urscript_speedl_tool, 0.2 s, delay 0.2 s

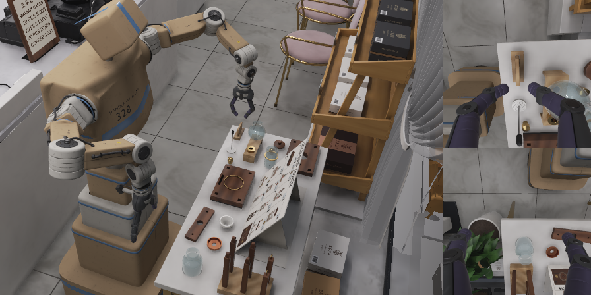R -182 1258 1054, 0 100 0, 34 0 94, 126, tips 0 -74 146, 0 74 147. L 158 1361 1779, -1 100 0, 95 1 -31, 27, tips 0 24 146, 0 -20 147. Base. Camera 1483, 3 66 75, 100 -5 0

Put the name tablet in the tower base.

speedl(in_tool([0.000, 0.000, 0.000, 0.00, 0.00, 0.00]), a=5) # right
rq_move(0) # right
set_thumb([0.000, 0.000, 0.000]) # right
set_index([0.000, 0.000, 0.000]) # right
speedl(in_tool([0.001, -0.003, 0.021, 0.00, 0.00, 0.00]), a=5) # left
rq_move(205) # left
set_thumb([0.000, 0.000, 0.000]) # left
set_index([0.000, 0.000, 0.000]) # left
set_base([0.000, 0.000, 0.00])
